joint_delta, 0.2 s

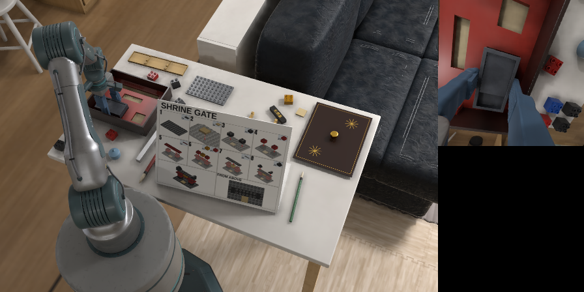R joints -15 41 105 6 39 -59, 523 161 36, -9 3 -100, -93 35 9, 58. Torso joints 113. Base. Camera -528 -422 1376, 56 10 -82, 7 -100 -7

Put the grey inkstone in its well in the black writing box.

R500502502499495501490 B500500500
